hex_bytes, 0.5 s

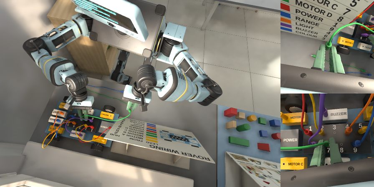R -251 747 178, -2 83 -56, -100 0 4, 12. L -15 656 205, -28 92 -27, -96 -25 16, 12. Base. Camera 1565, 4 92 39, 100 -5 0

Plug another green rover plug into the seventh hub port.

75880C8ED800800800FF3800800800800800800FFF800800800
